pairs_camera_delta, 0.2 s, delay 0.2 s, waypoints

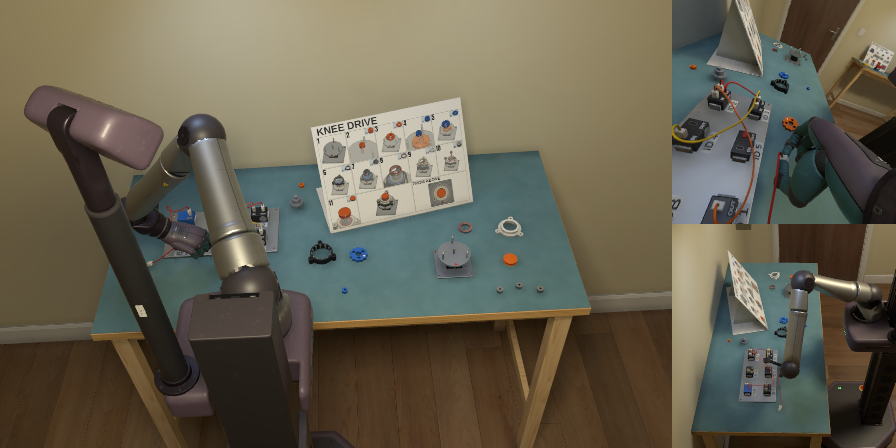R -355 64 1858, 17 47 87, 97 9 -24, 0, tips 17 35 106, 19 54 108, 6 45 63, -10 43 56, -22 41 51. Base. Camera 1429, -7 -69 -72

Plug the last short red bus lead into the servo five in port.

position x=+7 y=-14 z=+12 rotation rx=+10.3 ry=-2.4 rz=-4.9 thumb thumb_x=+1 thumb_y=+5 thumb_z=-2 index index_x=+1 index_y=-5 index_z=-4 middle middle_x=+0 middle_y=-1 middle_z=+1 ring ring_x=+0 ring_y=+0 ring_z=+0 little little_x=+1 little_y=+0 little_z=+0 | base forward=+0 left=+0 turn_left=+0.0
